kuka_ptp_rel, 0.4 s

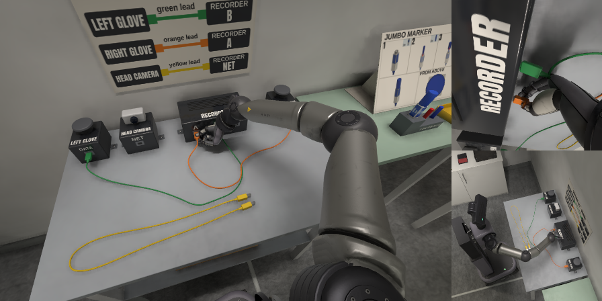R joints 100 51 59 77 135 42 -38, 621 -179 50, 66 70 -28, -33 -7 -94, 2, tips 4 36 102, 20 50 106, 7 52 107, -8 36 46. Torso joints 681. Base. Head -26 50. Camera 117 -36 570, 58 -29 -76, -44 -90 0

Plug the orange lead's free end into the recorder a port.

GRIP(0.0)
